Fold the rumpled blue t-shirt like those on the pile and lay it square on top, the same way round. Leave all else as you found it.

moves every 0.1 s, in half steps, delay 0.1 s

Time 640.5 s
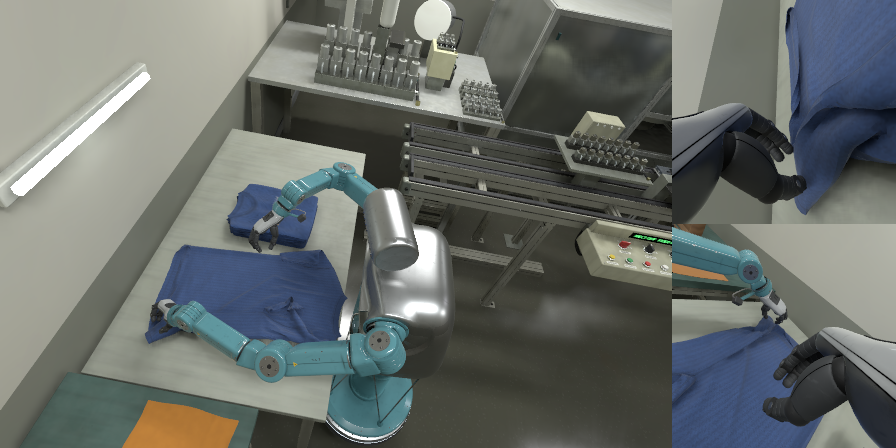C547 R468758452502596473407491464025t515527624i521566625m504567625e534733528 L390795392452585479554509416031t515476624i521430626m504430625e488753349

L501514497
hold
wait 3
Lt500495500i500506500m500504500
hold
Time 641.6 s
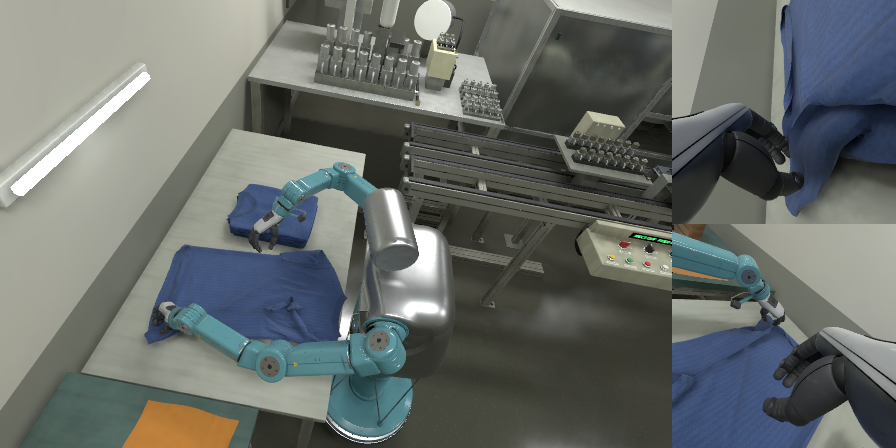C547 R468758452502596473407491464025t515527624i521566625m504567625e534733528 L390796392452585479554509416018t515470624i521438626m504436625e488754350

Lt500496500i500507499m500504500
Lt500496500i500506500m500504500
Lt500496500i500504500m500505500
Lt500495500i500505500m500505500
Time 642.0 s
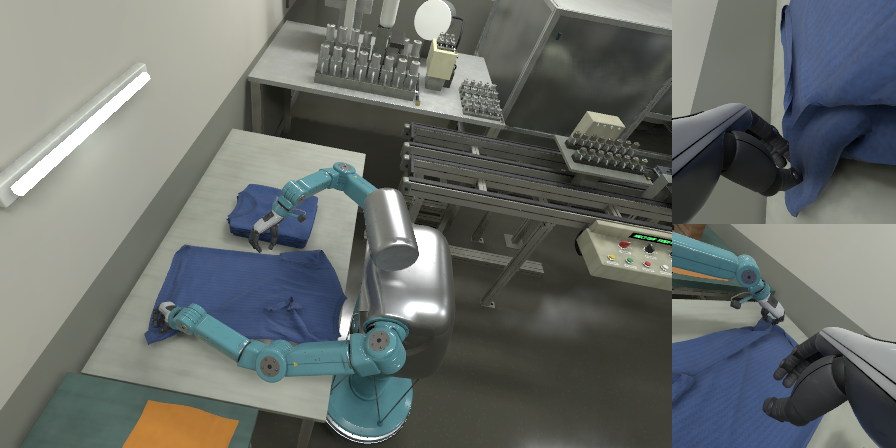C547 R468758452502596473407491464025t515527624i521566625m504567625e534733528 L390796392452585479554509416007t516465624i521446626m504441625e488754350

Lt500495500i500506499m500505500
Lt500495500i500506499m500505500
Lt500494499m500505500
Lt500492499m500505500
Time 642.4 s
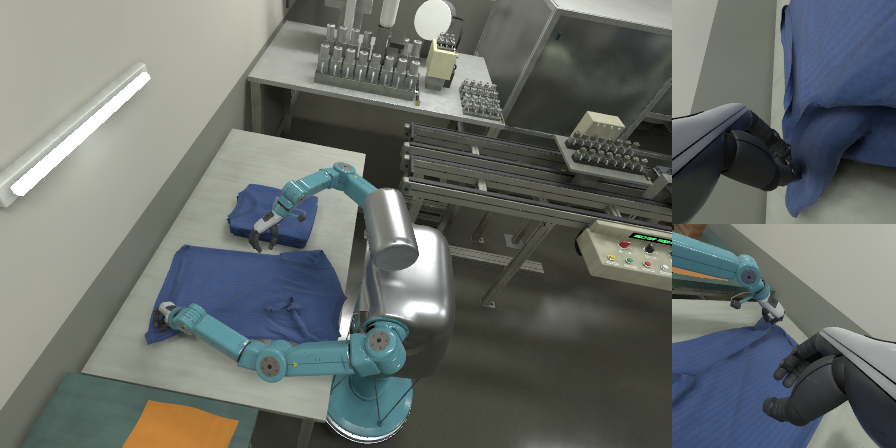C547 R468758452502596473407491464025t515527624i521566625m504567625e534733528 L390796392452585479554509416000t515463625i522448626m504447625e488754350

Lt500495499i499503499m500505500
Li499504499m500500499
Lt502485495i498511496m500503498
Lt504474489i498518492m500506496
Lt505468485i497523489m501508496
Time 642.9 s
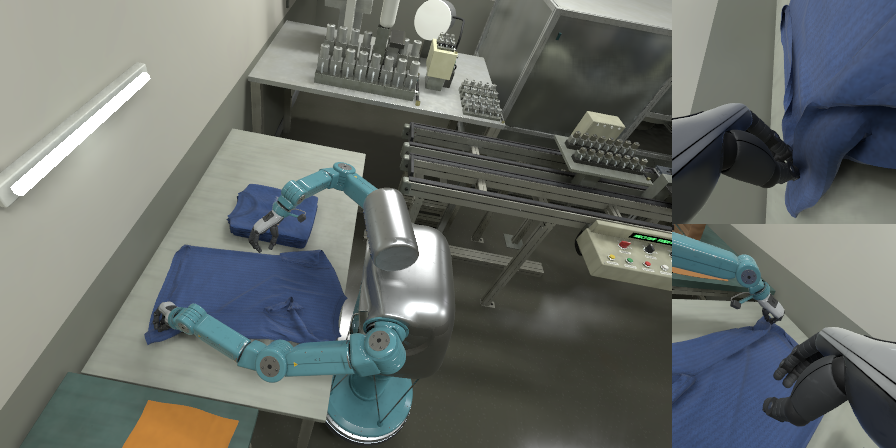C547 R468758452502596473407491464025t515527624i521566625m504567625e534733528 L390796392452585479554509416000t513460625i521449626m504452624e488754350

Lm501507496
hold
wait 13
L500496507499504503500
L500490516497508506500
